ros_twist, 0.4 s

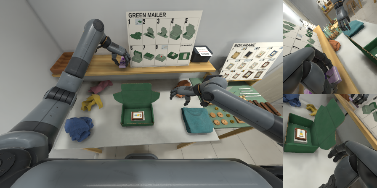R 457 -239 204, 0 0 -100, 60 80 0, 75, tips 17 1 124, 28 92 125, 6 92 125, -17 92 121. L 652 125 340, 7 -3 -100, -5 100 -3, 36, tips 15 -22 123, 26 -74 124, 6 -75 125, -15 -72 120. Base. Head 0 53. Camera 126 0 714, 60 0 -80, 0 -100 0

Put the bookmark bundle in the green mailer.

right_twist: {linear: {x: 0.000, y: 0.000, z: 0.000}, angular: {x: 0.00, y: 0.00, z: 0.00}}
right_gripper: {position: 0.075}
right_thumb: {thumb_x: 0.000, thumb_y: 0.000, thumb_z: 0.000}
right_index: {index_x: 0.000, index_y: 0.000, index_z: 0.000}
right_middle: {middle_x: 0.000, middle_y: 0.000, middle_z: 0.000}
right_ring: {ring_x: 0.000, ring_y: 0.000, ring_z: 0.000}
left_twist: {linear: {x: -0.001, y: 0.003, z: 0.014}, angular: {x: 0.00, y: 0.00, z: 0.00}}
left_gripper: {position: 0.021}
left_thumb: {thumb_x: 0.000, thumb_y: 0.000, thumb_z: 0.000}
left_index: {index_x: 0.000, index_y: 0.000, index_z: 0.000}
left_middle: {middle_x: 0.000, middle_y: 0.000, middle_z: 0.000}
left_ring: {ring_x: 0.000, ring_y: 0.000, ring_z: 0.000}
cmd_vel: {linear: {x: 0.000, y: 0.000}, angular: {z: -0.002}}
head: {pan: 0.00, tilt: 0.00}
